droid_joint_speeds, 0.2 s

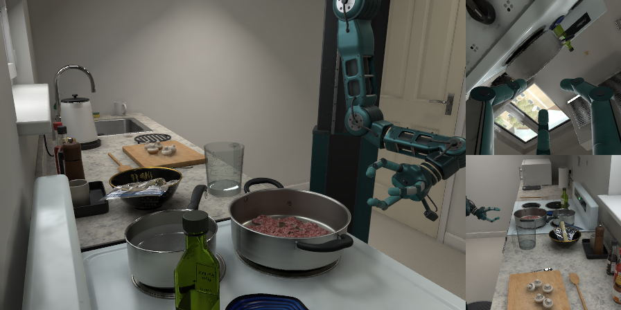R joints -58 4 83 -48 -110 85, 398 89 1014, 71 -71 0, 24 24 94, 62, tips 0 -39 153, 34 20 152, -34 20 152. Torso joints 832. Camera 1253 7 1312, -92 -30 -26, -31 95 0

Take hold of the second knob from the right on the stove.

[0.00, 0.00, 0.02, 0.00, -0.01, -0.01, 0.58, 0.000, 0.000, 0.000, 0.000, 0.000, 0.000, 0.000, 0.000, 0.000, -0.020]
